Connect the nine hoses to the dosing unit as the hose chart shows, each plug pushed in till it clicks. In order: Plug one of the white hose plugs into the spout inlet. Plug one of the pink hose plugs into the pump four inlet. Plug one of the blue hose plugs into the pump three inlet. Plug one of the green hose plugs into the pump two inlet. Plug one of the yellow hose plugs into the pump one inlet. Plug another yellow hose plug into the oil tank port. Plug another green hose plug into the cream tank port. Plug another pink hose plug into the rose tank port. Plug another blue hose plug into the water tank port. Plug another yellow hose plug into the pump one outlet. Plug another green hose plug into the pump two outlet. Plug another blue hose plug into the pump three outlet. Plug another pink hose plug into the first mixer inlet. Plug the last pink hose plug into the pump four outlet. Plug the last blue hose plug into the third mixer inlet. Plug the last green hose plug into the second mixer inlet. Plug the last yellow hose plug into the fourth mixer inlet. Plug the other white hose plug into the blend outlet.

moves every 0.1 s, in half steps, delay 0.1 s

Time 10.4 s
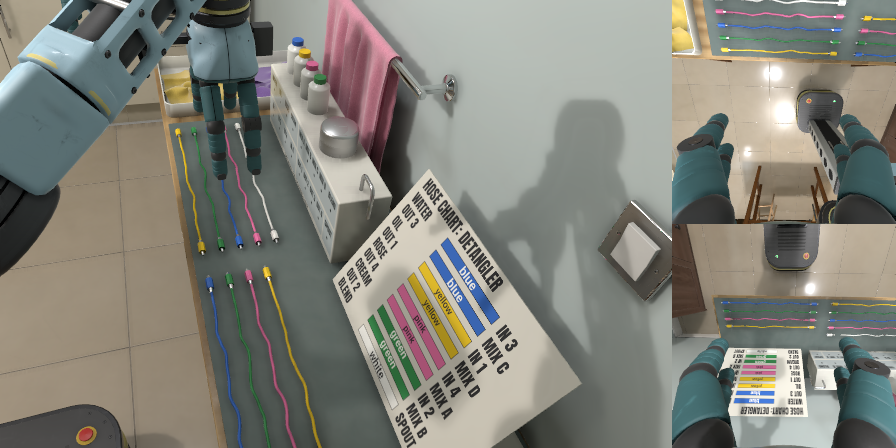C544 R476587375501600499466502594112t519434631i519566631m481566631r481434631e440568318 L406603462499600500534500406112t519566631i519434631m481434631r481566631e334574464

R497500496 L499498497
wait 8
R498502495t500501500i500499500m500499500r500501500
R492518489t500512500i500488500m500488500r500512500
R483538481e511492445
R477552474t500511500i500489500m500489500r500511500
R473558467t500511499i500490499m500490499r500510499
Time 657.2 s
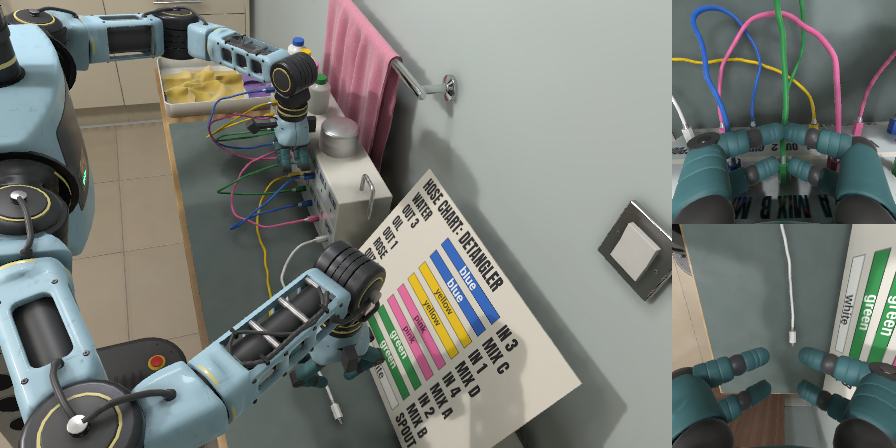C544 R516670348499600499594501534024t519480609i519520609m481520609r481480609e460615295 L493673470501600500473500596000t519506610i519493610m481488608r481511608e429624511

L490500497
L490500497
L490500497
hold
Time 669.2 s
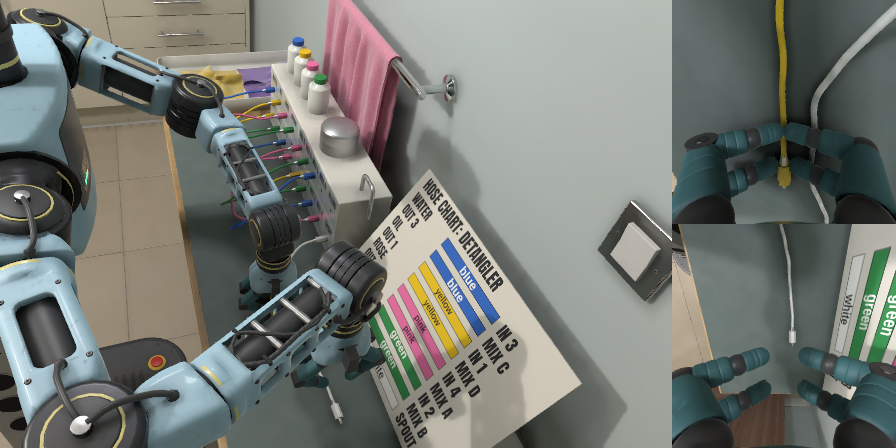C544 R516670348499600499594501534024t519480609i519520609m481520609r481480609e460614295 L491702398500600502598500518000t519507610i519492610m481488609r481513609e447633459

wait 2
L496492503
L496484503t500494496i500508495m500506496r500494496
L496476503i500508494m500507495r500493495
L496472505
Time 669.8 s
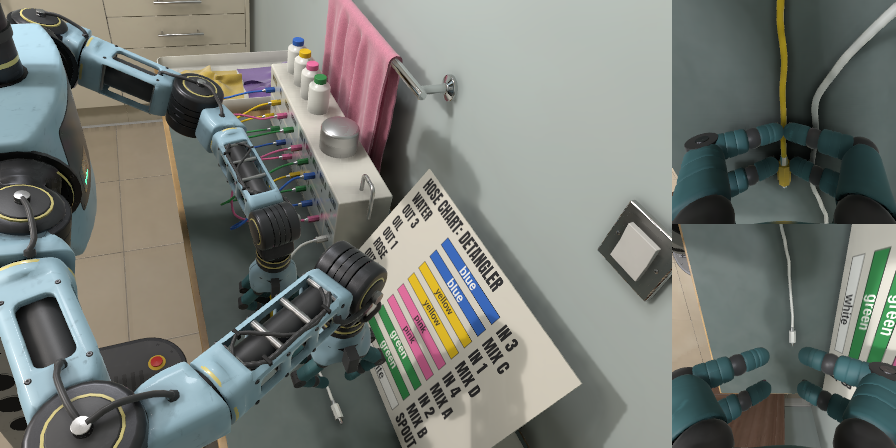C544 R516670348499600499594501534024t519480609i519520609m481520609r481480609e460614295 L491701398499600502598500518000t519507610i519492610m481488609r481513609e447633459

L496472505m500507496
L497474507500498500500r500493496
L496474509500496500500
L495472511500492500500
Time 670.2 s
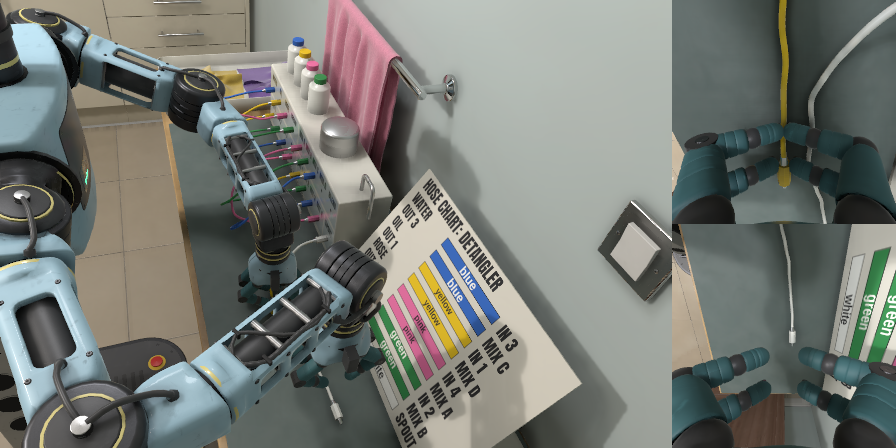C544 R516670348499600499594501534024t519480609i519520609m481520609r481480609e460614295 L491697399500600501598500519000t519507610i519492609m481488608r481512608e448631461

L494468513500486500500
L493468514500480500500
L494466517500474500500
L492466521500468500500
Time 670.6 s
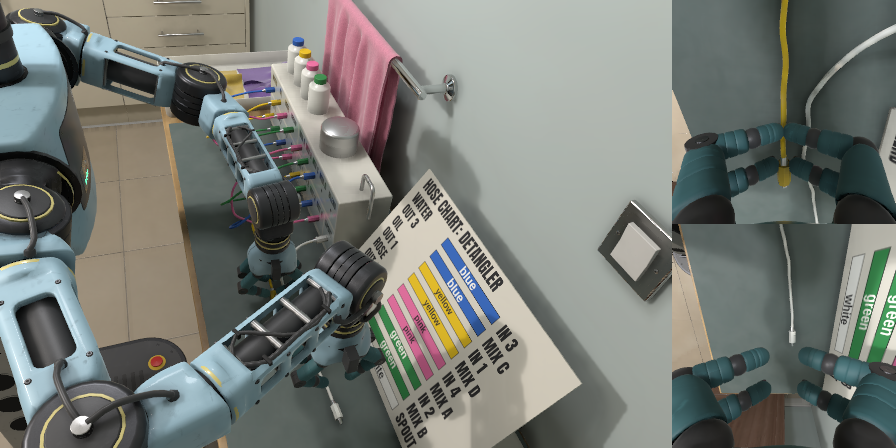C544 R516670348499600499594501534024t519480609i519520609m481520609r481480609e460614295 L490692401500600501597500526000t519507610i519492609m481488609r481512608e448629464

L491466523500464500500
L490466526500462500500
L489466528500460500500
L490466531500460500500
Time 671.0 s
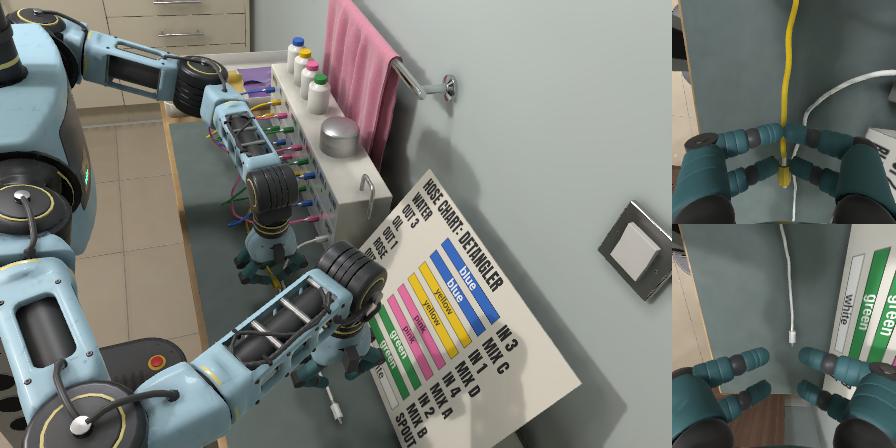C544 R516670348499600499594501534024t519480609i519520609m481520609r481480609e460614295 L489686405500600501590500544000t519506610i519492609m481488609r481512608e448628469

L491468533500460500500
L494468535498458499500e498488532
L493470537498458499500
L493468539497456501500
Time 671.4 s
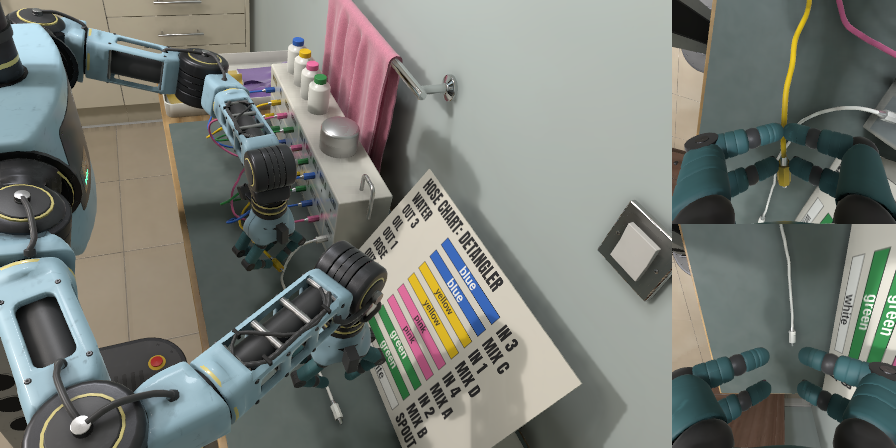C544 R516670348499600499594501534024t519480609i519520609m481520609r481480609e460614295 L488681410500600501576499565000t519506610i519492609m481488609r481512608e448627475

L492470540499454502500
L491472542500454500500
L491476542500454500500
L493480543500454500500
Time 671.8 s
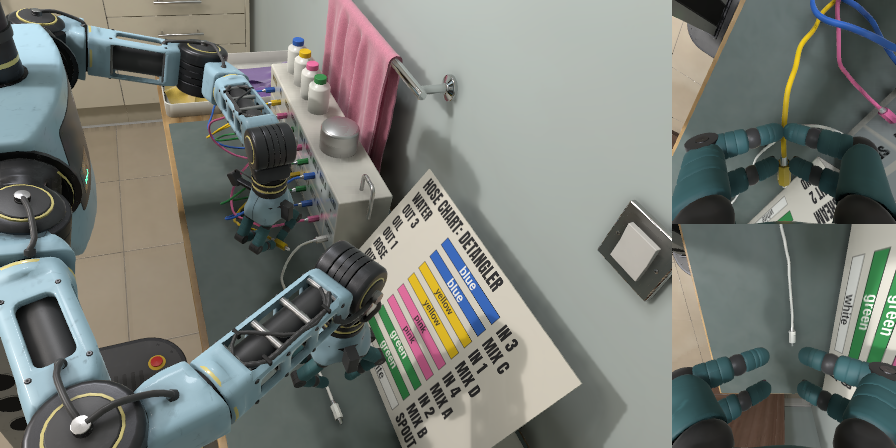C544 R516670348499600499594501534024t519480609i519520609m481520609r481480609e460614295 L487676417500600500556500583000t519506610i519492609m481488609r481512608e447625481

L493486543500454500500
L494490541500456500500
L495494538500456500500
L497496534500458500500
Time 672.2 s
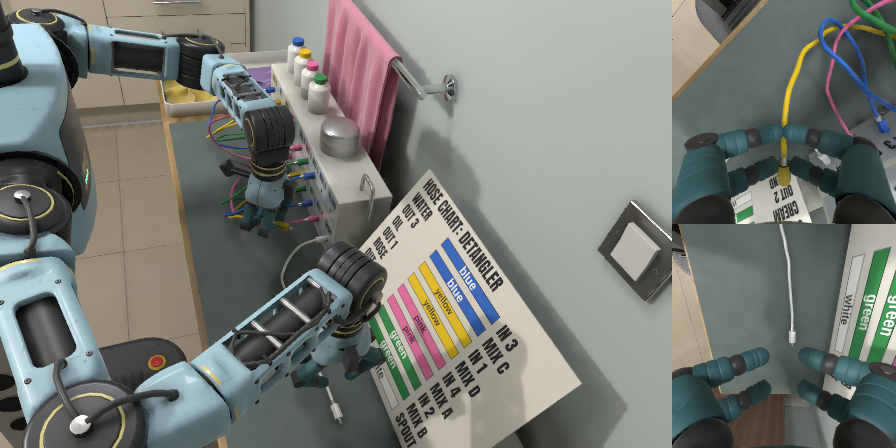C544 R516670348499600499594501534024t519480609i519520609m481520609r481480609e460614295 L486673424501600500532500595000t519506610i519492609m481488609r481512608e444626488

L497498534500460500500
L498498532500462500500
L498498532500464500500
L501498531500466500500e491496518
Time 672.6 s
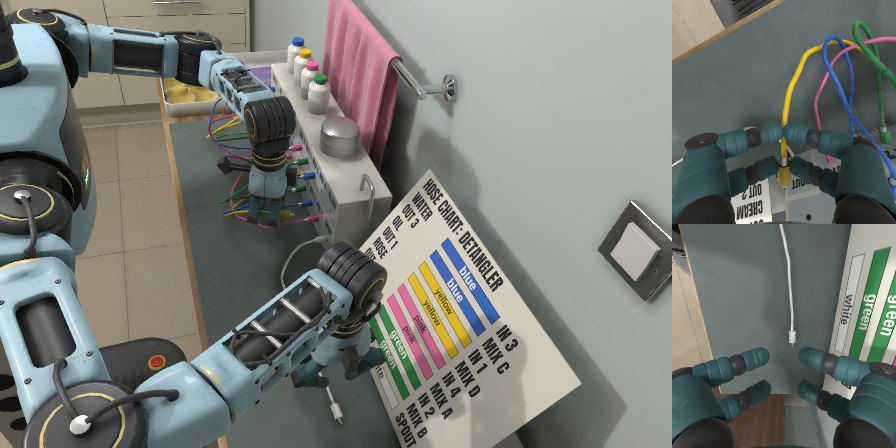C544 R516670348499600499594501534024t519480609i519520609m481520609r481480609e460614295 L486672430501600500508500600000t519506610i519492609m481488609r481512608e442627492

L501498529500470500500
L504498529500472500500
L504500529502474501500
L506502529500474500500
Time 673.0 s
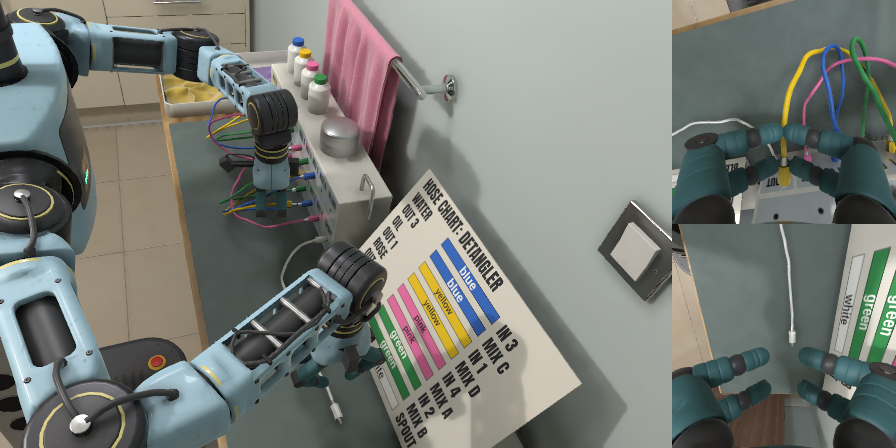C544 R516670348499600499594501534024t519480609i519520609m481520609r481480609e460614295 L486672435501600500488500599000t519506610i519492609m481488609r481512608e441626495

L510504529500478500500
L513506528500480500500
L515506525500486500500
L517504519500490500500
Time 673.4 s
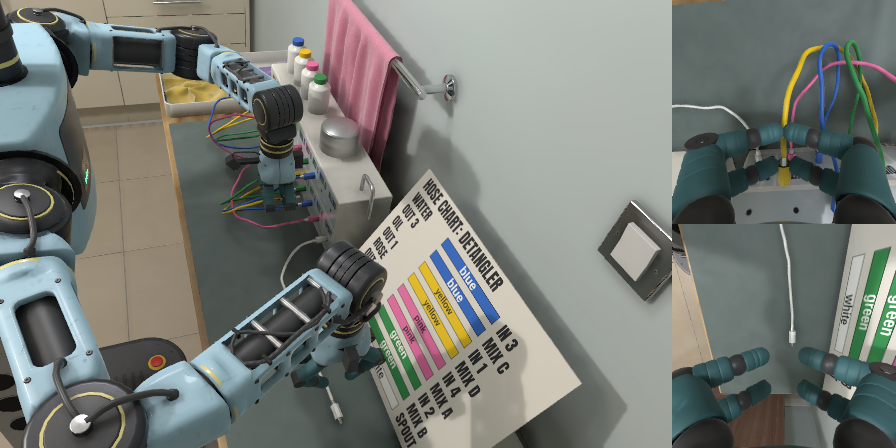C544 R516670348499600499594501534024t519480609i519520609m481520609r481480609e460614295 L488673440501600500475500597000t519506610i519492609m481488609r481512608e439627497

L519500516
L521498512
L522498510
L522498510
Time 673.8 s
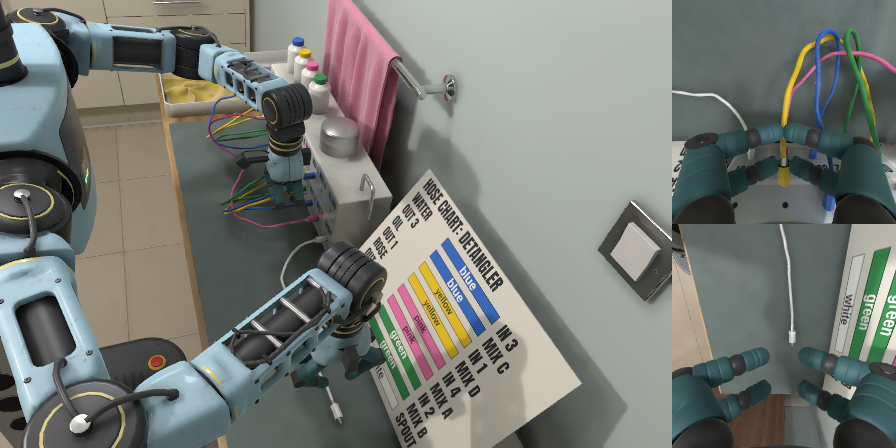C544 R516670348499600499594501534024t519480609i519520609m481520609r481480609e460614295 L492673442501600500470500596000t519506610i519492609m481488609r481512608e439627497

L514498507
hold
L501498503
hold
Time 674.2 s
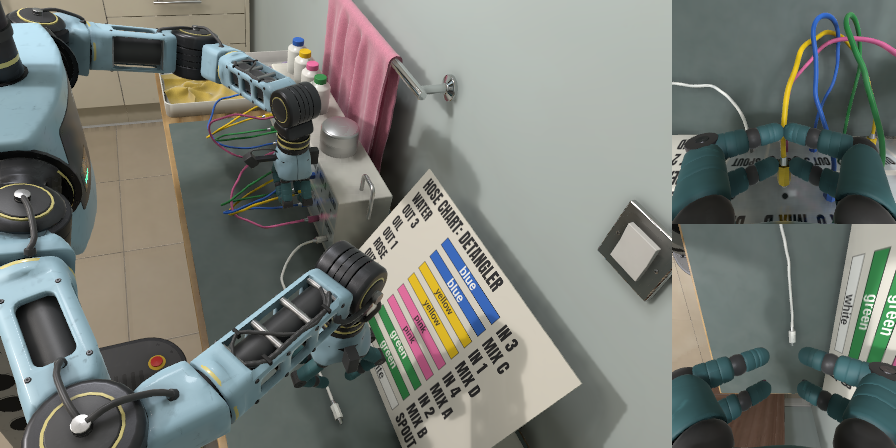C544 R516670348499600499594501534024t519480609i519520609m481520609r481480609e460614295 L495673443500600500470500596000t519506610i519492609m481488609r481512608e440626496

hold
L497500501
L499500502
L505500504
L509500504
L511500505
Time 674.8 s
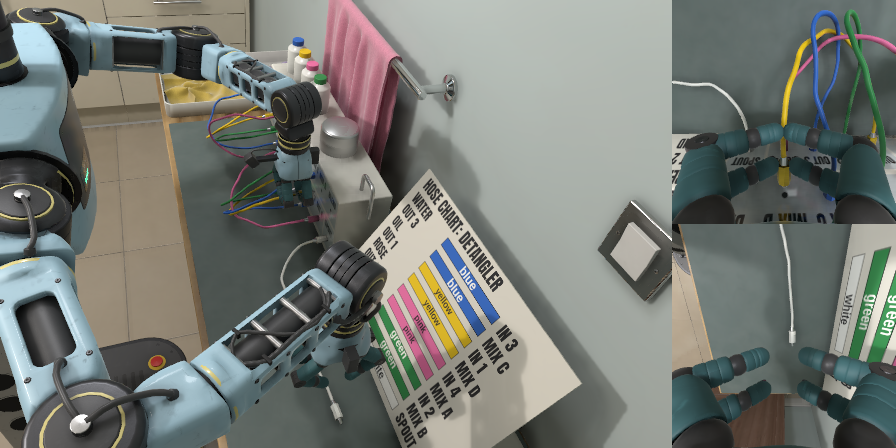C544 R516670348499600499594501534024t519480609i519520609m481520609r481480609e460614295 L495674444501600500470500596000t519506610i519492609m481488609r481512608e440626496

L511500505
L509500504
L507500503
L505500504
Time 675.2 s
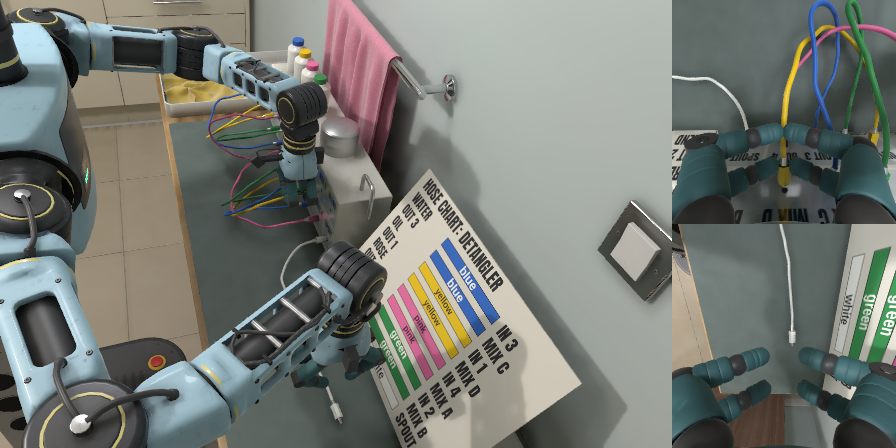C544 R516670348499600499594501534024t519480609i519520609m481520609r481480609e460614295 L498674444501600500470500596000t519506610i519492609m481488609r481512608e441626495

L503500504
L503498504
hold
L503498504
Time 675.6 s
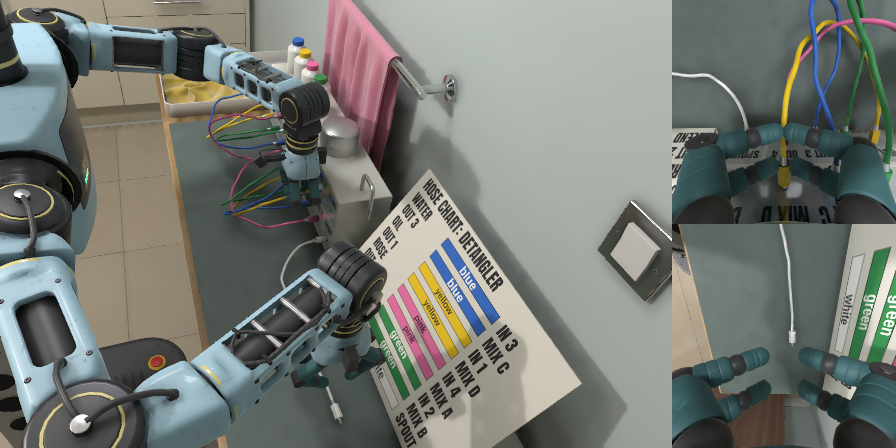C544 R516670348499600499594501534024t519480609i519520609m481520609r481480609e460614295 L499674445501600500470500596000t519506610i519492609m481488608r481512608e441626494

hold
L503500504
L504500502
L504500502
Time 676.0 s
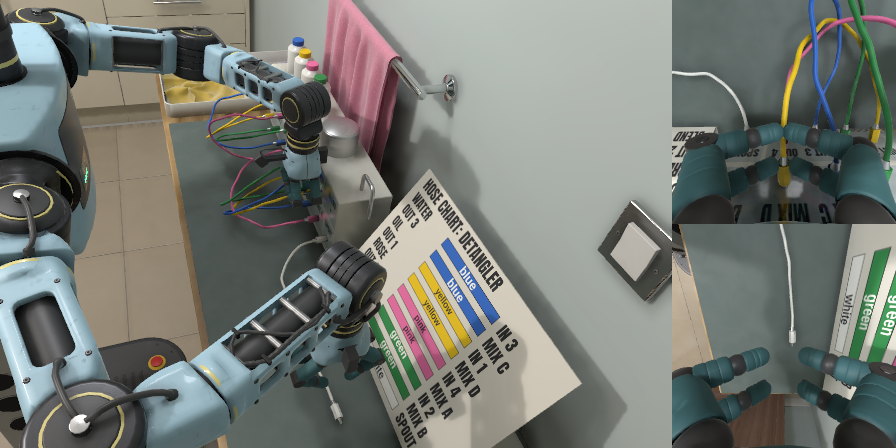C544 R516670348499600499594501534024t519480609i519520609m481520609r481480609e460614295 L499674445501600500470500596000t519506610i519492609m481488608r481512608e441626494

L505498504
L497498501
hold
hold
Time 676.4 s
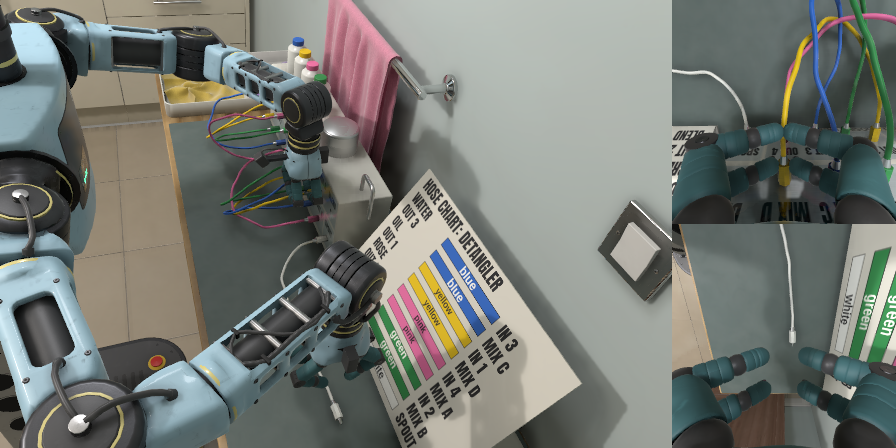C544 R516670348499600499594501534024t519480609i519520609m481520609r481480609e460614295 L500674445501600500470500596000t519506610i519492609m481488608r481512608e441625494

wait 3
Lt500492494i500512491m500510493r500490493
L497498501t500491492i500514489m500512491r500488491
L499498502
L501498503m500512491r500488491
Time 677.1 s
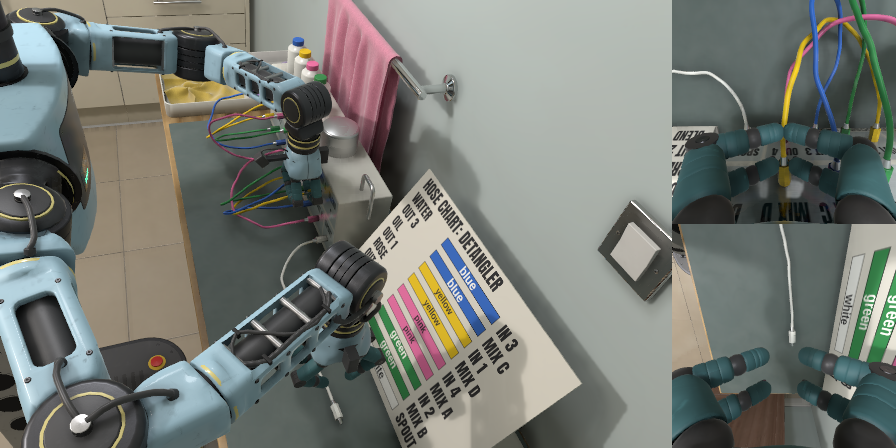C544 R516670348499600499594501534024t519480609i519520609m481520609r481480609e460614295 L500674445501600500470500596000t519506610i519493609m481488608r481512608e441625494

L503498504
L505498504
hold
L506500505
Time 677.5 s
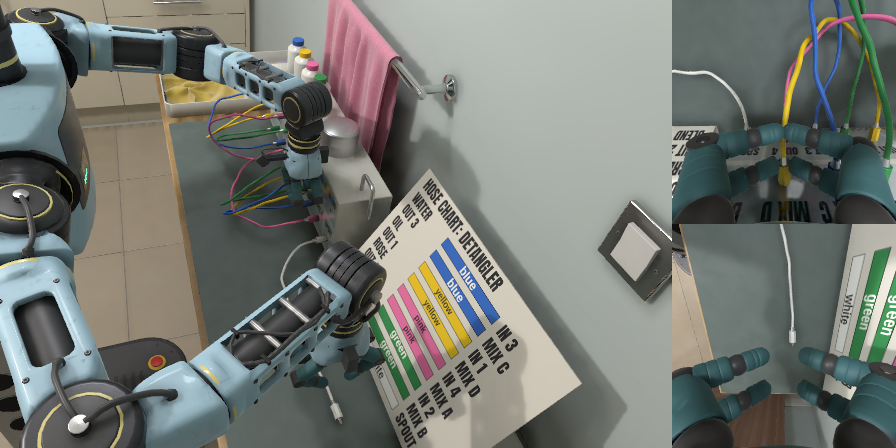C544 R516670348499600499594501534024t519480609i519520609m481520609r481480609e460614295 L500673445501600500471500596000t519506609i519493609m481488608r481512608e442625494

L508500506
L508500506
L508498506
L509498504
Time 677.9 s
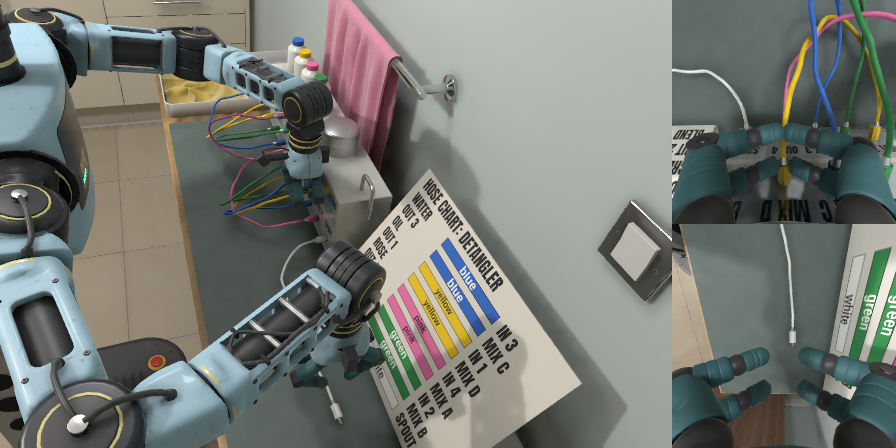C544 R516670348499600499594501534024t519480609i519520609m481520609r481480609e460614295 L500673445501600500471500596000t519506609i519493609m481488608r481512608e442625494

L509500504
L508500506
L506500505
L506500505
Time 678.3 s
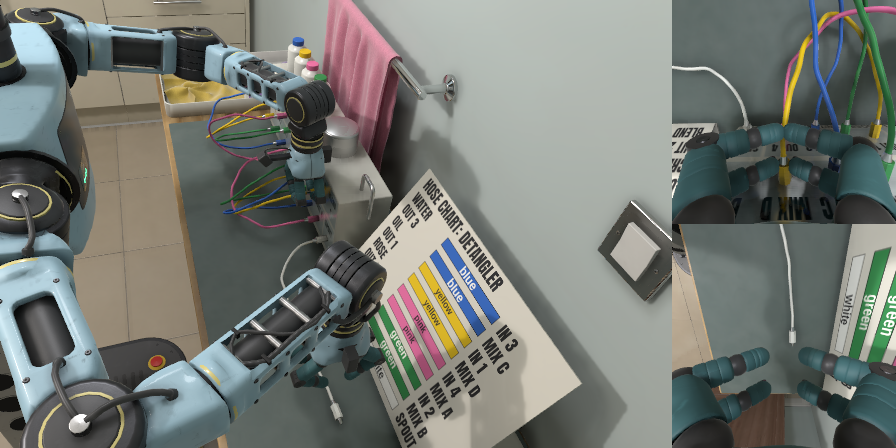C544 R516670348499600499594501534024t519480609i519520609m481520609r481480609e460614295 L501673446501600500471500596000t519506609i519493609m481488608r481512608e442625493

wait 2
L503500504
L499500502
L496500500
L491500500
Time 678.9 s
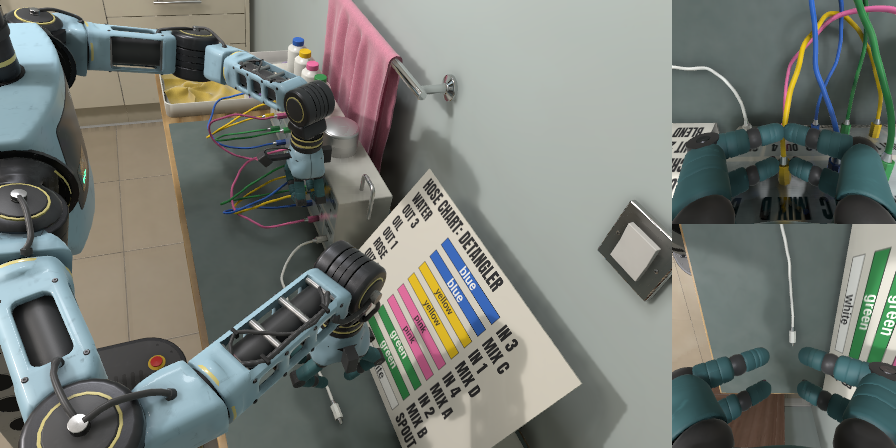C544 R516670348499600499594501534024t519480609i519520609m481520609r481480609e460614295 L501674446501600500471500596000t519506609i519493609m481489608r481512608e442625493

hold
hold
L494498499
hold
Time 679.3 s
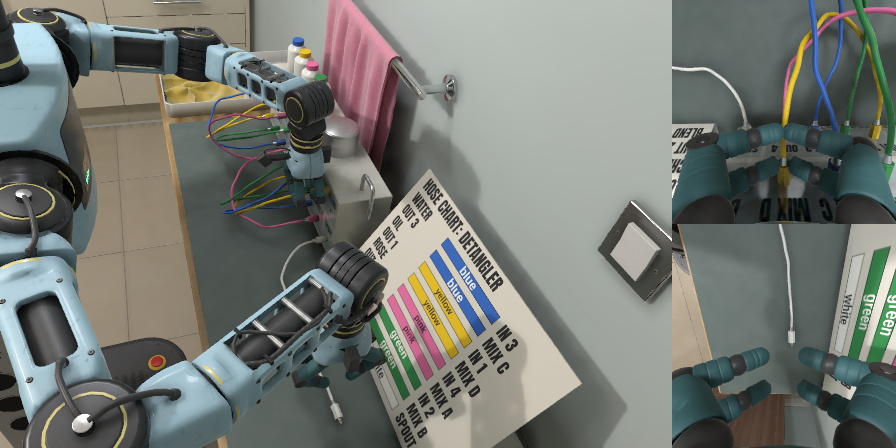C544 R517670348499600499594501534024t519480609i519520609m481520609r481480609e460614295 L501674446501600500470500596000t519506609i519493609m481489608r481512608e442625494

hold
L496500500t500493493i500511490m500510492r500490492
Lt500501497i500502496m500503497r500497497
Lt500510499i500492499m500495500r500505500
Lt500510500i500487501m500492501r500508501
Lt500512501i500487501m500492501r500508501
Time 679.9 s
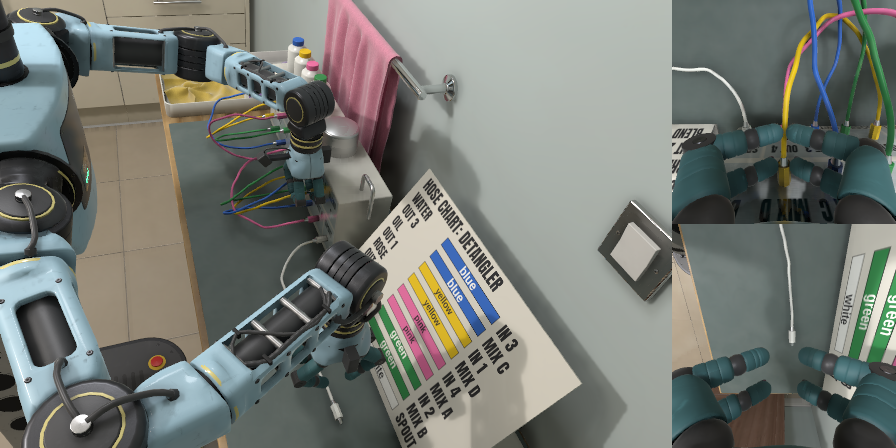C544 R516670348499600499594501534024t519480609i519520609m481520609r481480609e460614295 L501674445501600500470500596006t519512608i519490608m481486608r481514608e442625494

Lt500507501i500492501r500505501
Lt500503500i500497500m500498500r500502500
hold
hold
R497500501 L496488500
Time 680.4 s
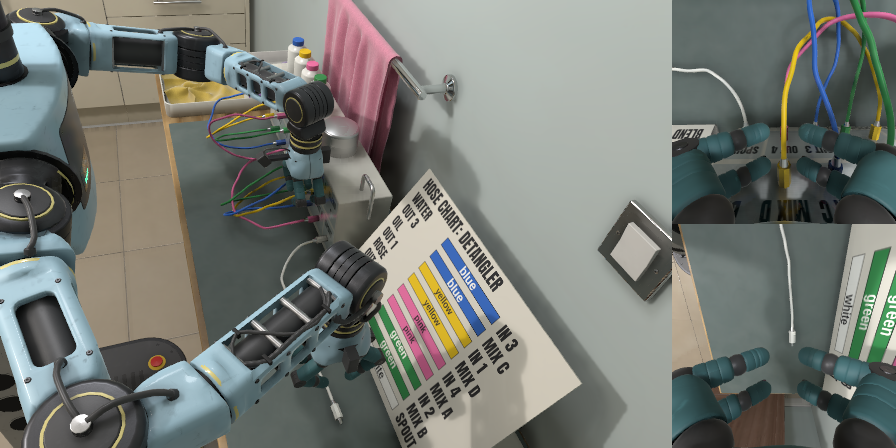C544 R516670348499600499594501534024t519480609i519520609m481520609r481480609e460614295 L500674445501600500470500596024t519520609i519480609m481480609r481520609e442625494

R497504501 L496476500
R497506501 L494468499
R499508502 L491464500
R498508504 L489464499
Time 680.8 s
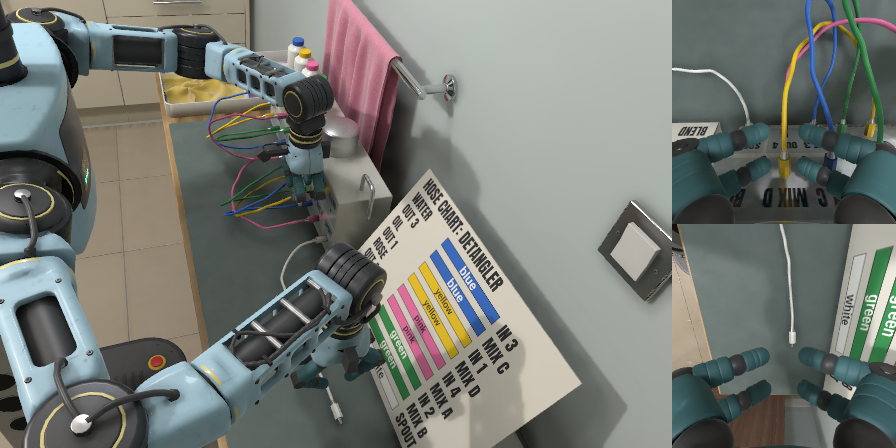C544 R516671348499600499594501534024t519480609i519520609m481520609r481480609e460614295 L500670445501600500470500596024t519520609i519480609m481480609r481520609e442624494

R498510504 L487462498
R498512504 L479462501
R498514504 L470462508
R499516506 L452460521e479482539
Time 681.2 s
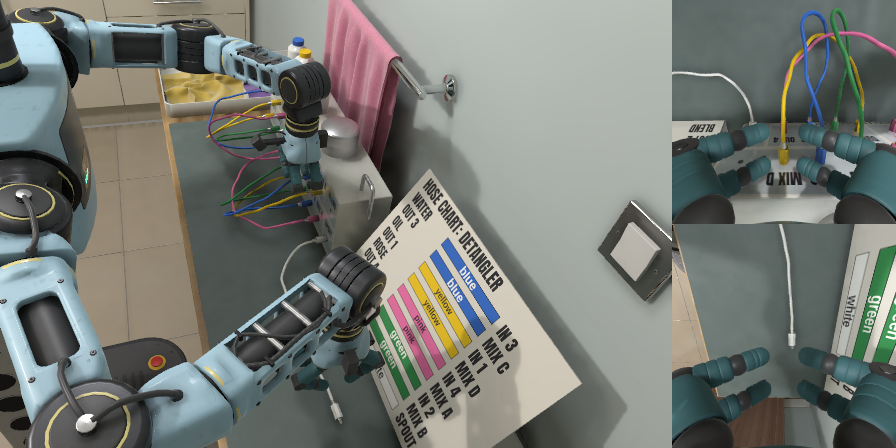C544 R517673348499600499594501534024t519480609i519520609m481520609r481480609e461615295 L498664445501600500470500596024t519520609i519480609m481480609r481520609e442622495

R499518506502498501500 L437458534e470470554
R499520506 L424460548500498500500e455458571
R499522506 L416462555499496502500e443456577
R501524507 L411464562
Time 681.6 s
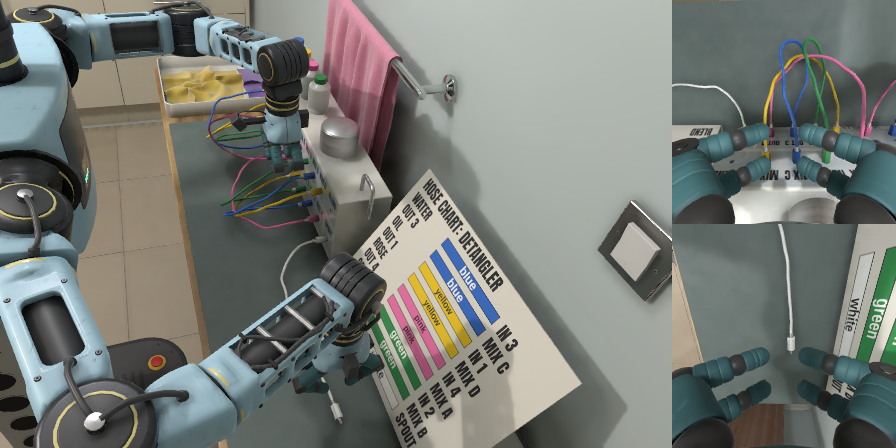C544 R517676349498600500594502535024t519480609i519520609m481520609r481480609e461615295 L488657451502600500470501595024t519520609i519480609m481480609r481520609e437618503

R502524505 L408466562
R502524505 L407470564500498504500
R502524505501500498500 L403472569501496503500
R501522507 L401472572
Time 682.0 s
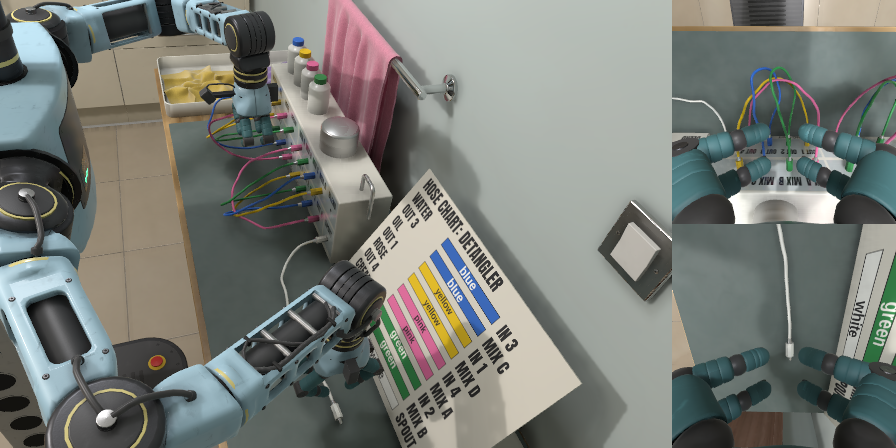C544 R518681350498600500594502535024t519480609i519520609m481520609r481480609e462617296 L472651461502600500468501595024t519520609i519480609m481480609r481520609e425614516

R501522507503498499500 L399472576501496503500
R501520507 L401474577
R501520507 L405478574
R500520504 L409484570500498504500
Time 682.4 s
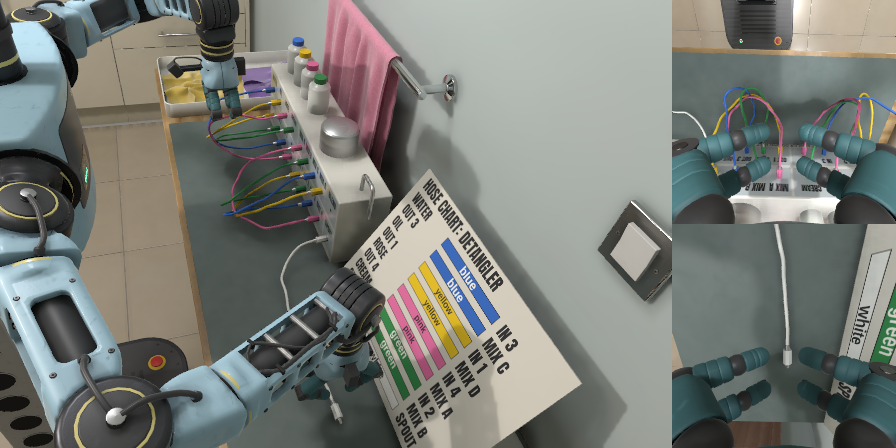C544 R518685351498600501594501535024t519480609i519520609m481520609r481480609e463618297 L456647474502600500466501594024t519520609i519480609m481480609r481520609e408613526

R500518504 L413488567
R498516504 L418490560
R500516504 L420492555
R500514504 L428492548
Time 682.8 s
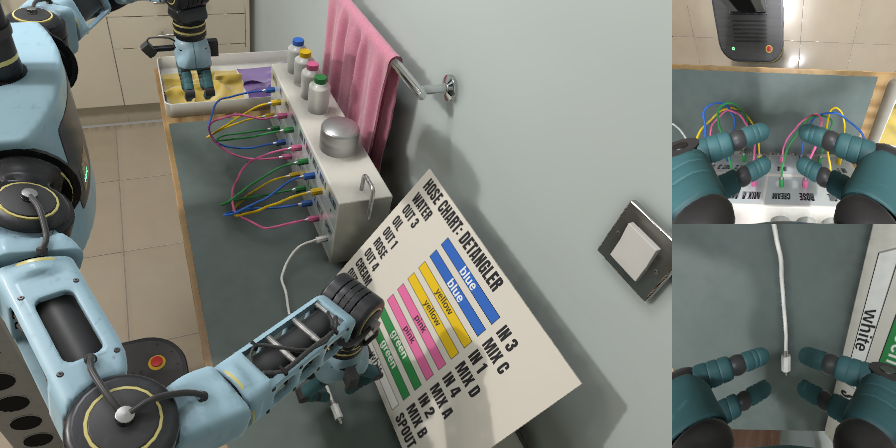C544 R518688352498600501594501535024t519480609i519520609m481520609r481480609e464619298 L442645485502600500466501594024t519520609i519480609m481480609r481520609e387611531

R501512503 L435494542
R499510502 L442494537
R500510500 L449496533
R499508502 L455496529500500500500
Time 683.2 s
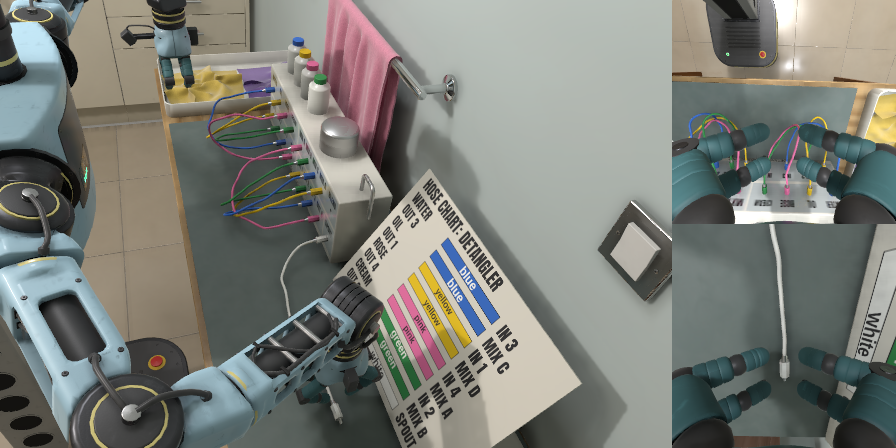C544 R519691353498600501594501535024t519480609i519520609m481520609r481480609e465620299 L431644493501600500466500594024t519520609i519480609m481480609r481520609e370609530

R499506502502498501500 L460496528
R499506502 L465496523
R499506502 L469498518
L479498512
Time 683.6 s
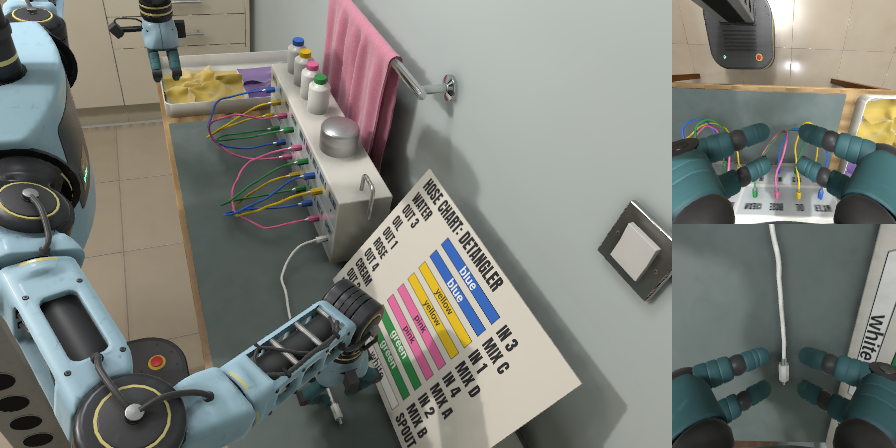C544 R519692353498600502593501536024t519480609i519520609m481520609r481480609e465620299 L424643497501600500466501594024t519520609i519480609m481480609r481520609e358608527

hold
hold
L498500499
hold
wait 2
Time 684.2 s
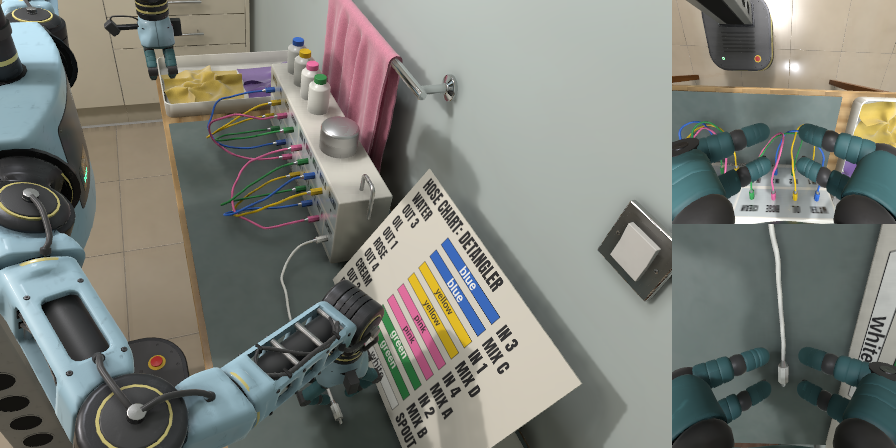C544 R519692353498600502593501536024t519480609i519520609m481520609r481480609e465620299 L423643498501600500466500594024t519520609i519480609m481480609r481520609e354607526

hold
R499498497
hold
hold
R498500499 L498500499
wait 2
R498502499
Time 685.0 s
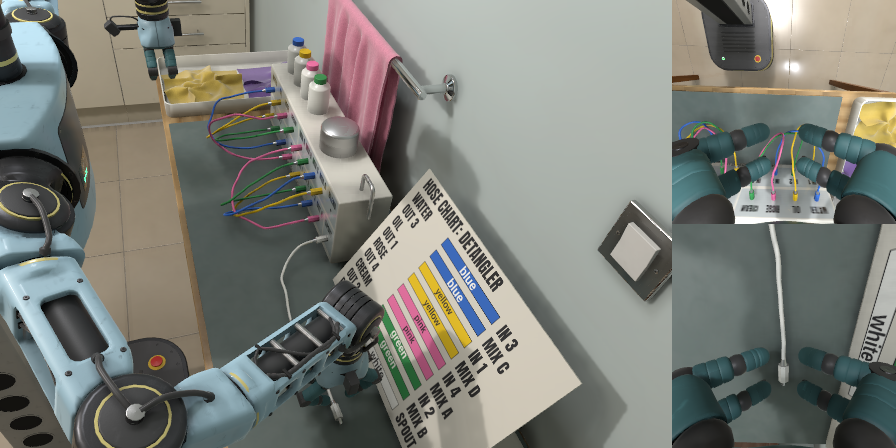C544 R519692353498600502593501536024t519480609i519520609m481520609r481480609e465620299 L423643498501600500466500594024t519520609i519480609m481480609r481520609e354607526

R498506499
R498510499500502500500
R498512499
R497512501
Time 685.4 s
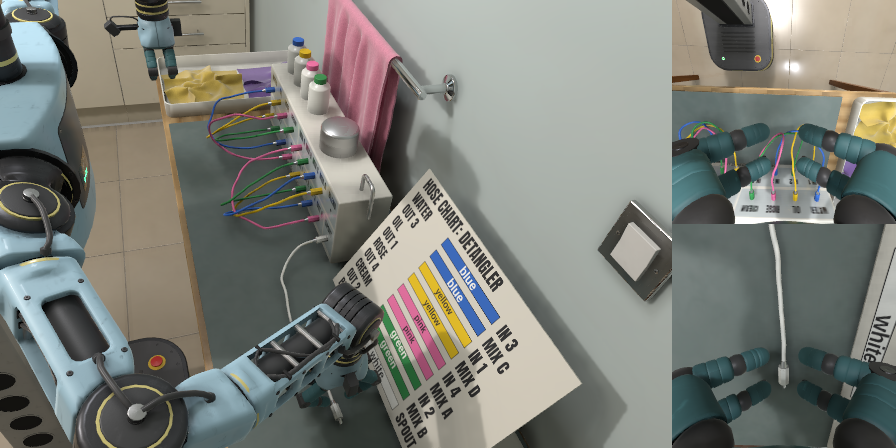C544 R519694353498600502593501536024t519480609i519520609m481520609r481480609e465621299 L423643498501600500466500594024t519520609i519480609m481480609r481520609e354607526

R497514501
R497514501
R498514499498502499500
R498514499
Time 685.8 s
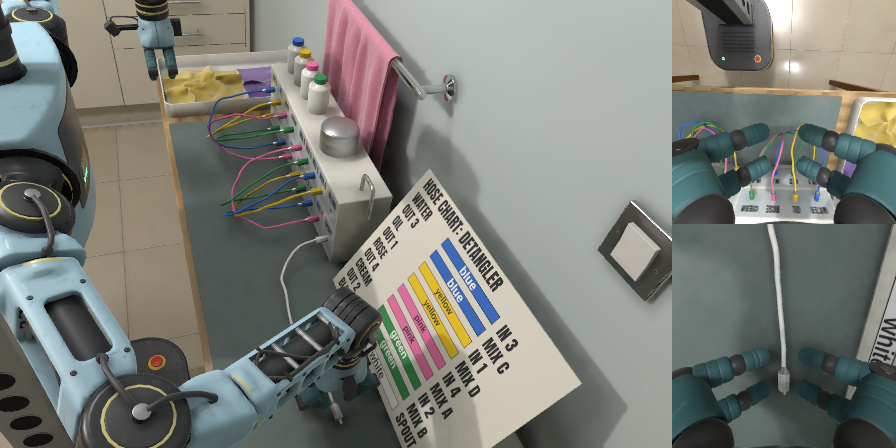C544 R519696353498600502594501535024t519480609i519520609m481520609r481480609e466621300 L423643498501600500466500594024t519520609i519480609m481480609r481520609e354607526

R498514499
R497514501
R497512501
R500512500
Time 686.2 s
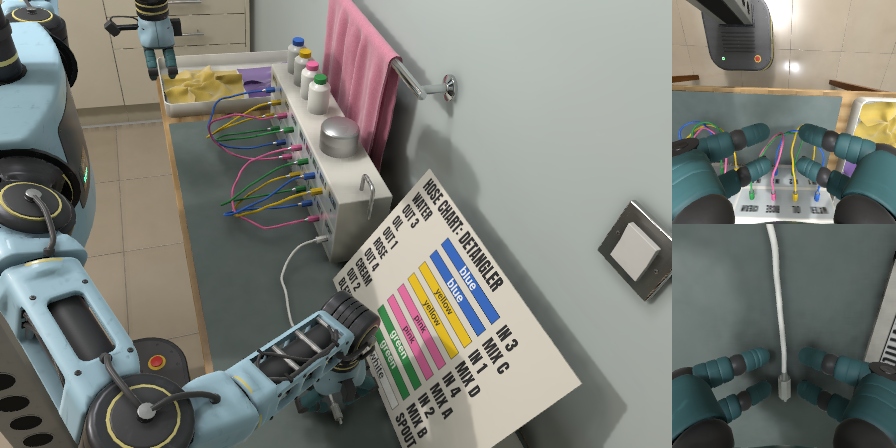C544 R519699353498600501594502535024t519480609i519520609m481520609r481480609e466622300 L423643498501600500466500594024t519520609i519480609m481480609r481520609e354607526

R500510500
R500508500
R498506499
R498506499
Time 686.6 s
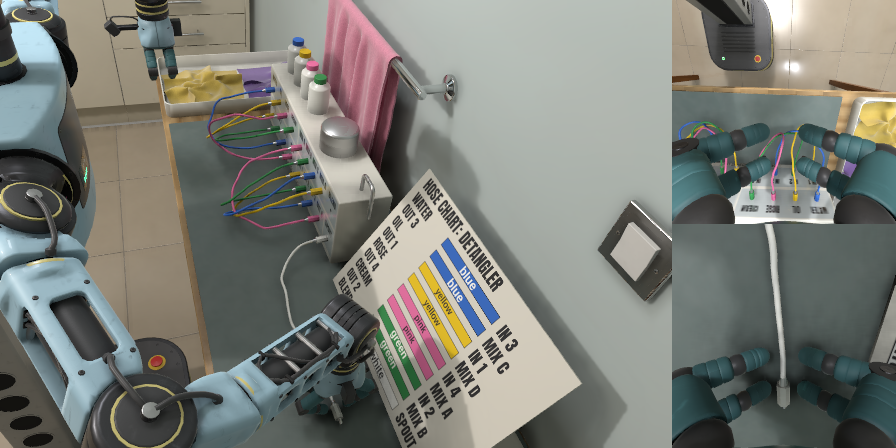C544 R519701353498600501594502535024t519480609i519520609m481520609r481480609e467623301 L423643498501600500466500594024t519520609i519480609m481480609r481520609e354607526

hold
R498504499
R498504499
R498506499
R498500499
Rr500500501
hold
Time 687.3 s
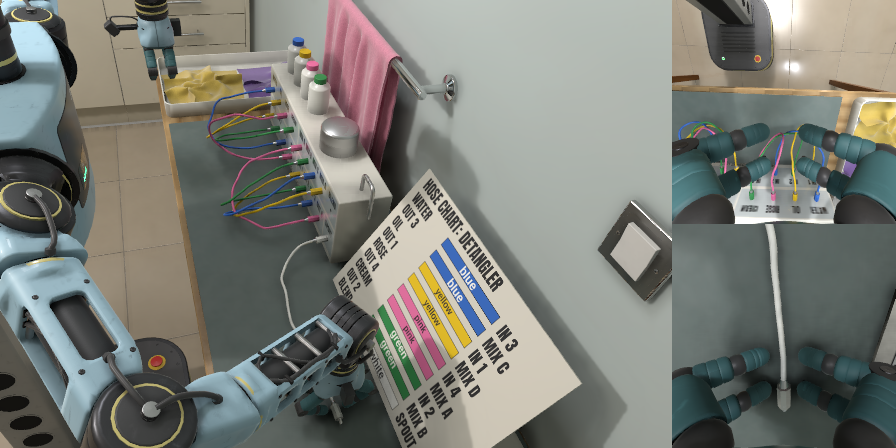C544 R519701353498600501594501535024t519480609i519520609m481520609r481480609e467623301 L423643498501600500466501594024t519520609i519480609m481480609r481520609e354607526

Rm500499501
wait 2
R498500499t500505500i500495500m500495500r500505500
hold
Rt500505500i500495500m500495500r500505500
Rt500505500i500495500m500495500r500505500
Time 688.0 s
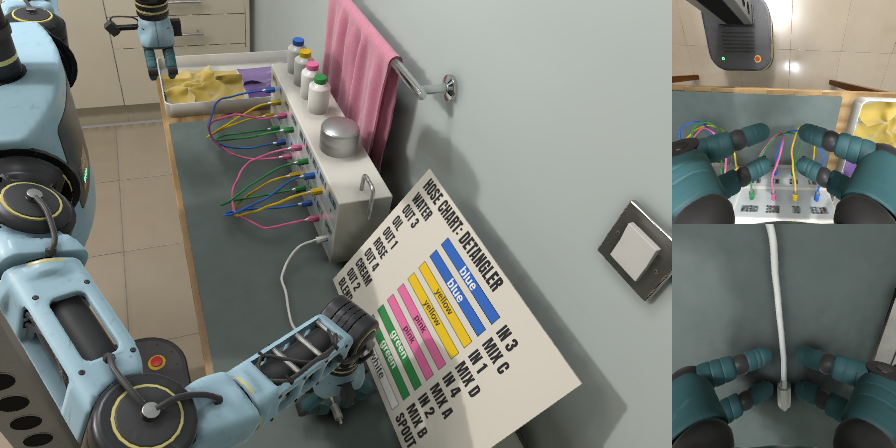C544 R519701353498600501594501535018t519484609i519517609m481517609r481483609e467623301 L423643498501600500466500594024t519520609i519480609m481480609r481520609e354607526

Rt500505500i500495500m500495500r500505500
Rt500505500i500495500m500495500r500505500
Rt500505500i500495500m500501500r500499500
Rt500505500i500495500m500501500r500499500
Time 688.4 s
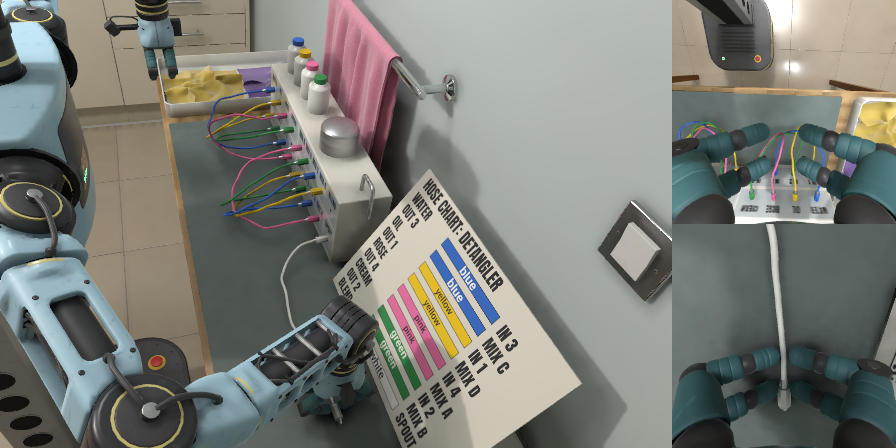C544 R519701353498600501594501535006t519489609i519512609m481513610r481487610e466623301 L423643498501600500466500594024t519520609i519480609m481480609r481520609e354607526

Rt500505500i500495500
Rt500505500i500495500
Rt500501499i500498499m500499500r500501500
R498502499t500503498i500496497m500496498r500504498
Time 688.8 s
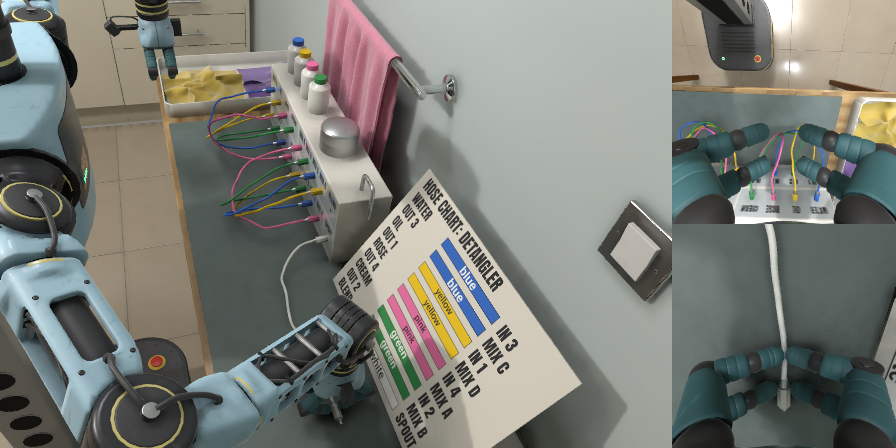C544 R519701353498600501594501535000t519493610i519509610m481514609r481486609e466623301 L423643498501600500466500594024t519520609i519480609m481480609r481520609e354607526

Rt500504496i500494495m500494497r500506497
hold
R498502499i500494496
hold
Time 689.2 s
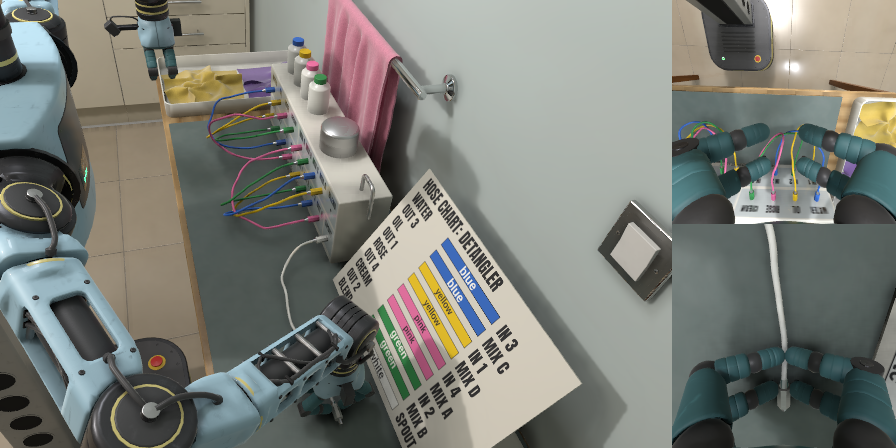C544 R519701353498600501594501535000t519493610i519509610m481513609r481487609e466623301 L423643498501600500466500594024t519520609i519480609m481480609r481520609e354607526

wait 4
R498504499
R498502499
hold
hold
R498496499i500493496m500495497r500505497 L500498500
R496490498t500505496i500492494m500493495r500507495
R497480501i500491494
R496474503
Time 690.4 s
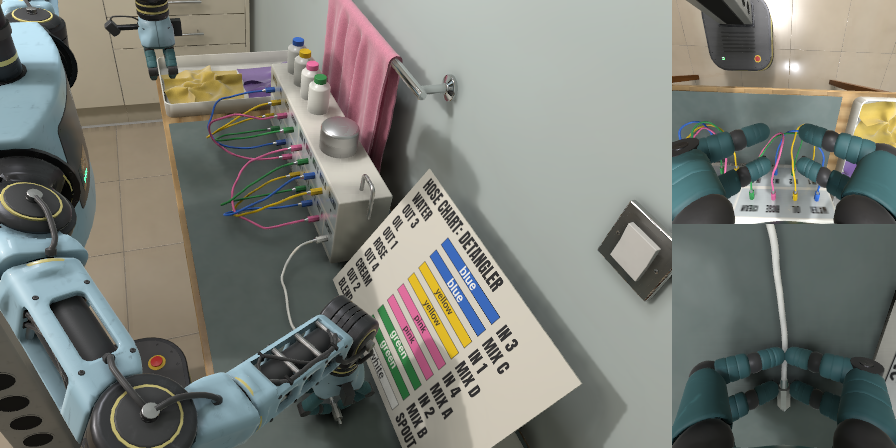C544 R519701353498600501594502535000t519494609i519508610m481512609r481487609e466623300 L423643498501600500466500594024t519520609i519480609m481480609r481520609e354607526

R498478504m500493496r500507496
hold
hold
L498500499
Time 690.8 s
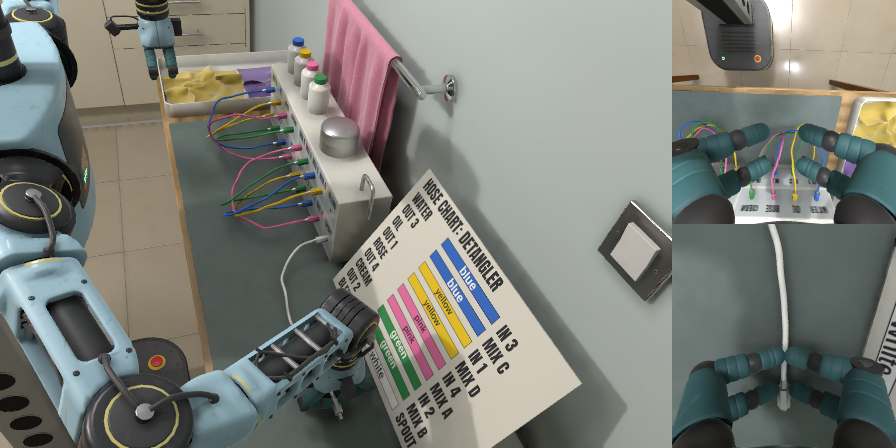C544 R519697353498600501594501535000t519494609i519508609m481512608r481487609e466622300 L423643498501600500466500594024t519520609i519480609m481480609r481520609e354607526

hold
hold
R492492507500496500500
R488484516500494500500
R484476524500492500500
